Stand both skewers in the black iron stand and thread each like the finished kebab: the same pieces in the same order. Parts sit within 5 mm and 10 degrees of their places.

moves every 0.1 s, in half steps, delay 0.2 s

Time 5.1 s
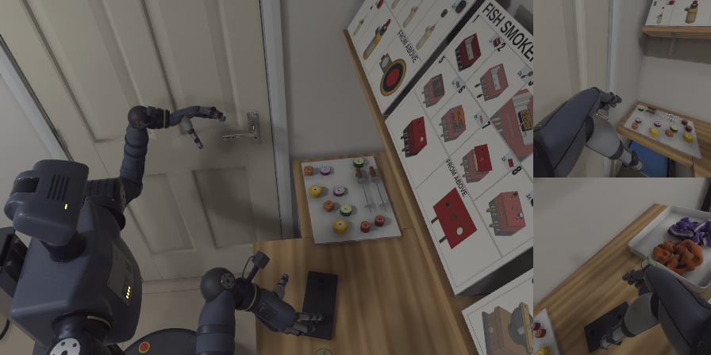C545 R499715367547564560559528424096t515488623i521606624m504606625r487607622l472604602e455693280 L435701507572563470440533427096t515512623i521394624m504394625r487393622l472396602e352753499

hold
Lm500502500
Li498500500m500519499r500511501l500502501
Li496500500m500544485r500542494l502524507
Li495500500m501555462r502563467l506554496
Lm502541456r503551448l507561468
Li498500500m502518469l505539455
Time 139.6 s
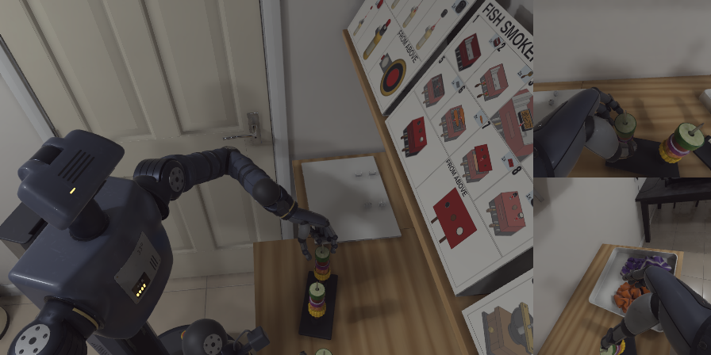C545 R502694311569564534520528406096t515488623i521606624m504606625r487607622l472604602e423672252 L515728409517581443404501473034t514487624i515420625m506457574r490458563l478460558e447722495

L510432533t501504500i500496500
L506422542t501512500i500487500r500501501
L499418550t500518500i500482500
L497424550i500486500
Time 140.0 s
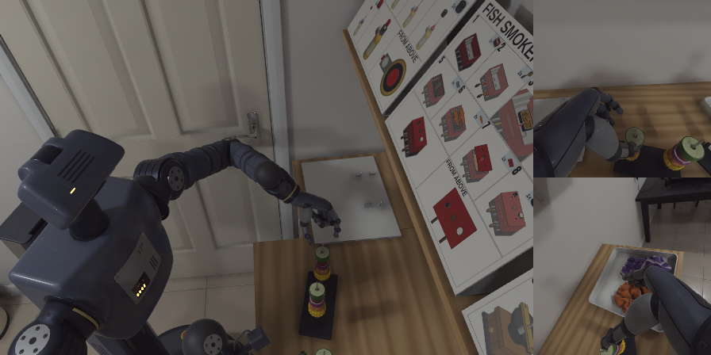C545 R502694311569564534520528406096t515488623i521606624m504606625r487607622l472604602e423672252 L517715415517581443404501472040t515491624i515415625m506456574r490458565l478461559e449713499

L498432544t500508500r500501501e489452525
L498448530e493464518
L499466518
L500482508
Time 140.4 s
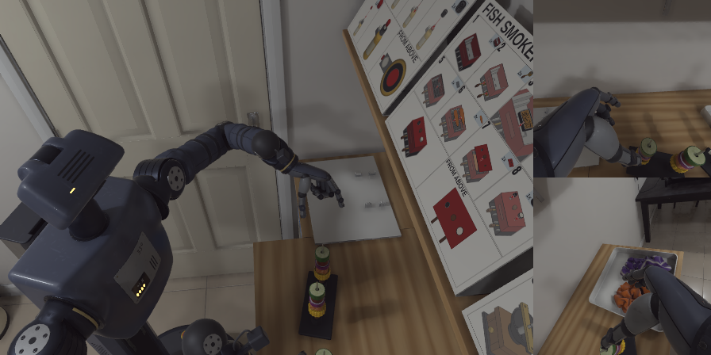C545 R501694311569564534520528406096t515488623i521606624m504606625r487607622l472604602e423672252 L516700425517581443404500473062t515506624i515401625m506456574r490460566l478461559e447703504

hold
hold
hold
hold
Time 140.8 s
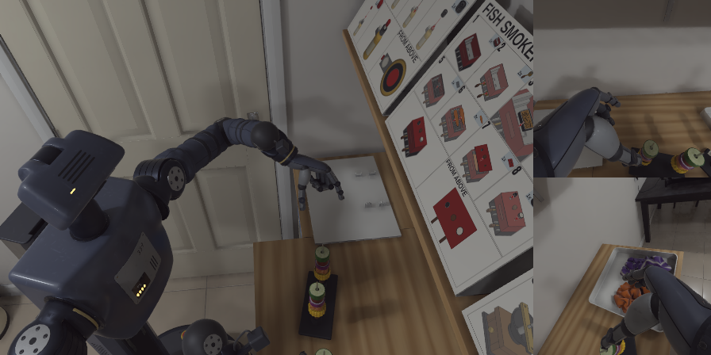C545 R502694311569564534520528406096t515488623i521606624m504606625r487607622l472604602e423672252 L516698426517581443404501473062t515506624i515401625m506456574r490460566l478461559e447702505

hold
L500500500
hold
hold
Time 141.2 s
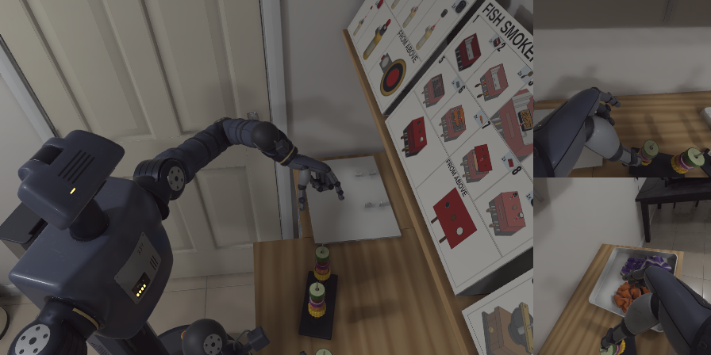C545 R502694311569564534520528406096t515488623i521606624m504606625r487607622l472604602e423672252 L516698426517581443404500473062t515506624i515401625m506456574r490460566l478461559e447702505

hold
hold
hold
hold
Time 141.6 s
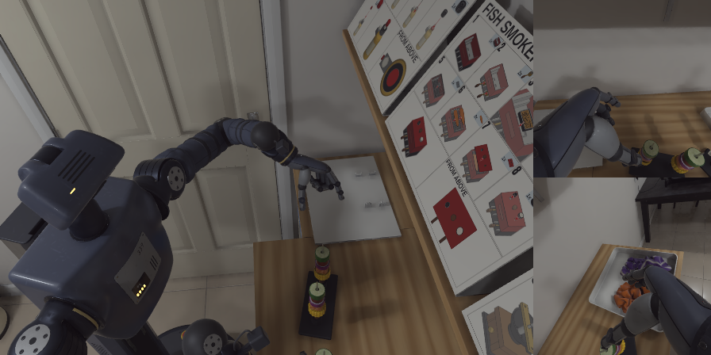C545 R502694311569564534520528406096t515488623i521606624m504606625r487607622l472604602e423672252 L516698426517581443404500473062t515506624i515401625m506456574r490460566l478461559e447702505

done
